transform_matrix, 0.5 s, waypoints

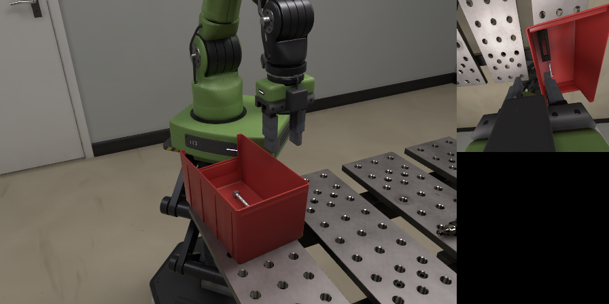R 252 241 966, -1 1 -100, 76 -66 -1, 46. Camera 893 409 1313, -80 -35 -49, -39 92 -3
matrix: 0.655 0.755 -0.005 0.252 0.755 -0.655 0.005 0.241 0.000 -0.007 -1.000 0.966; gripper: 0.046

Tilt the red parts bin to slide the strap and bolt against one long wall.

matrix: 0.610 0.792 -0.002 0.256 0.792 -0.610 -0.001 0.234 -0.002 -0.001 -1.000 0.955
